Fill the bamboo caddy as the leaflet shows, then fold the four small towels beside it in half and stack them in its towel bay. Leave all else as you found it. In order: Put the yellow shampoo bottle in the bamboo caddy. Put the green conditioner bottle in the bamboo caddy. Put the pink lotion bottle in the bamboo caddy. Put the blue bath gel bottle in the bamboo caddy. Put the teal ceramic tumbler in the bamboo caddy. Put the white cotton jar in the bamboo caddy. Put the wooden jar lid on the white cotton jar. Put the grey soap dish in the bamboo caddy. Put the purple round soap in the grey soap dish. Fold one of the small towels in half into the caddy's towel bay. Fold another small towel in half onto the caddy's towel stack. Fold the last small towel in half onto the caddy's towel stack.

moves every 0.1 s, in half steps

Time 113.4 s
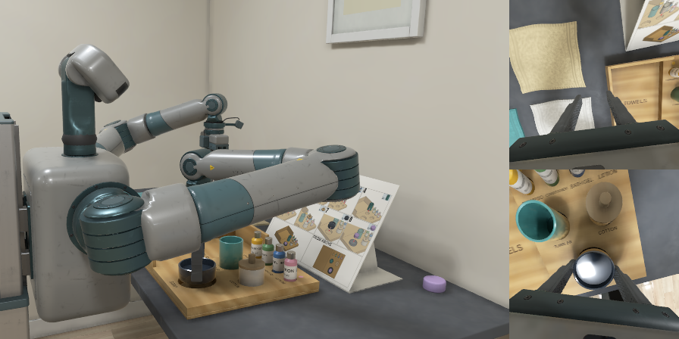C511 R466620533500600500504500400089e537546487 L467591645500600500546500411060e388552650

hold
hold
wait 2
R500500497
R501504499
R501508499
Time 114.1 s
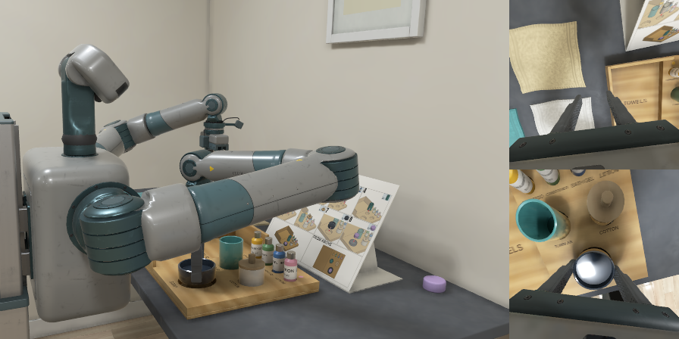C511 R466621534500600500505500400089e537547488 L467591645500600500546500411060e387552650

R500510497
R499510499
R497510497
R499508499
R500508497
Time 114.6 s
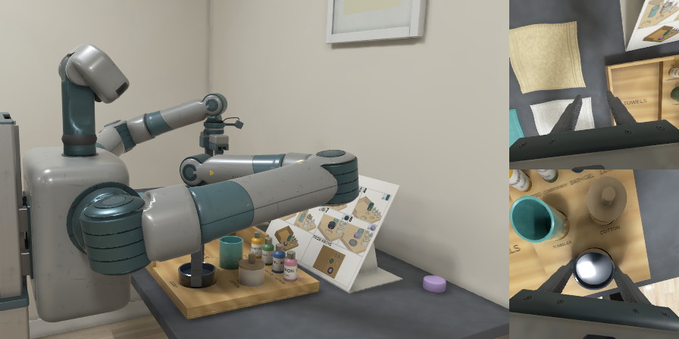C511 R466623534500600500504500400089e537549488 L467591645500600500546500411060e387552650

R500508497
R500508497
hold
hold
hold
R500500497500500500514
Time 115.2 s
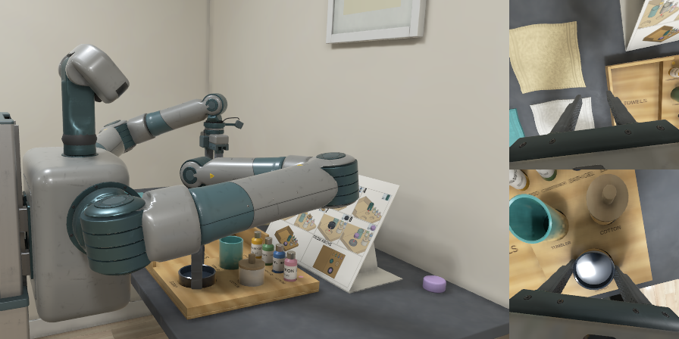C511 R467625534500600500505500400089e537550488 L467591645500600500546500411060e387552650

hold
hold
hold
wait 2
R499490499
R498480496
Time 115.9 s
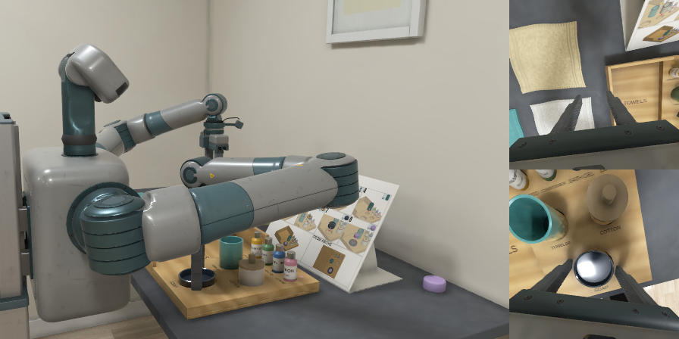C511 R467625534500600500504500400103e537550488 L467591645500600500546500411060e388552650

R498458496
R504442493501498499503
R523432475
R547434453500496500492
R570448432500496500500
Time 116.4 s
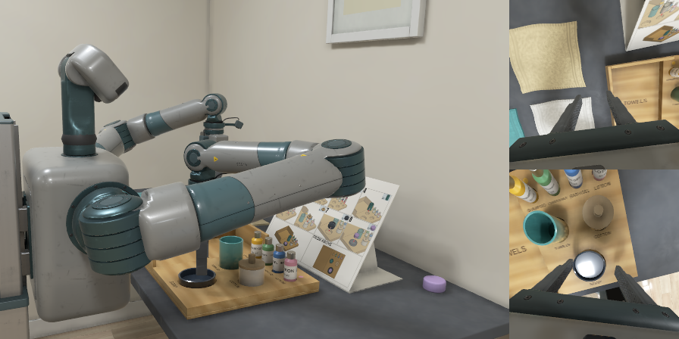C511 R470614531501600501506501400102e539543482 L467591645500600500546500411060e388552650

R584464420500494500494e549488370
R590476414500494500500
R594482413500494500497
R595484414499494499500
R598486417499494499497
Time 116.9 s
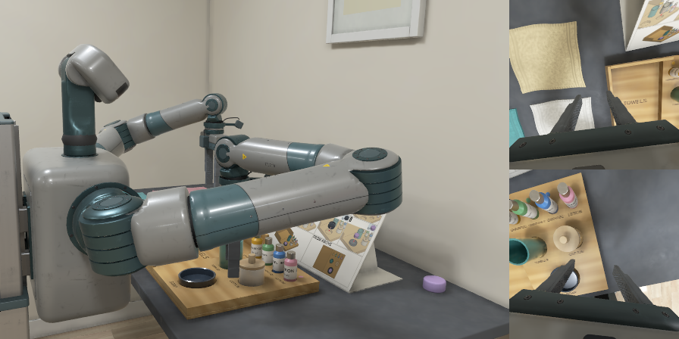C511 R490608513500600501510501401090e548543454 L467591645500600500546500411060e387552650

R604488428499492499500
R612490440499490499500e508520370
R621494460500488494500
R625500478501486493497
R629504495503484491507
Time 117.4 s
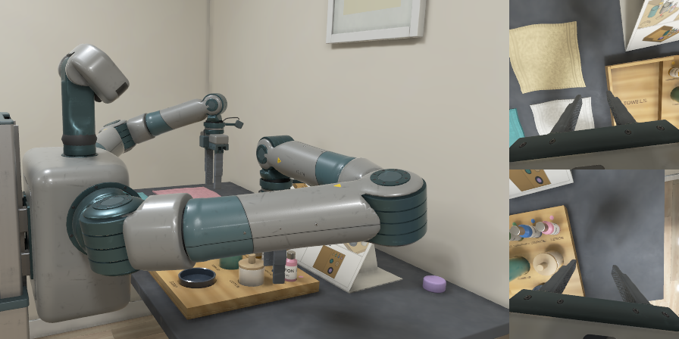C511 R514607503501600501519501402087e550548428 L467591645500600500546500411060e387552650

R628508508503482491500
R629508515503482489500
R629510521503482489500e501520484
R629510523503482489500e501516490
R629510523504484490497e501516496
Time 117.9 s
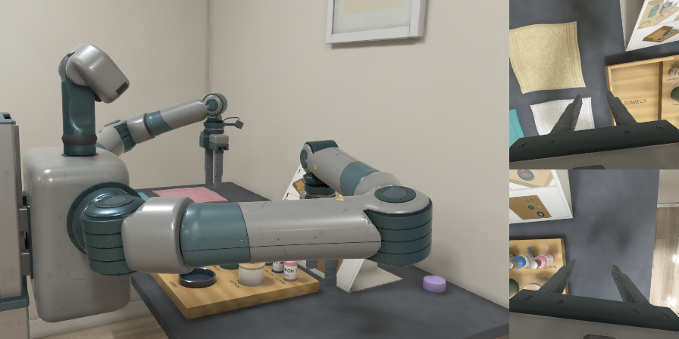C511 R540609507507600504531501405087e550553421 L467591645500600500546500411060e387552650

R628510522504484490500e501514501
R628508522504484490497
R628508522504482490500
R629508523503482489500
R628510525505482489500
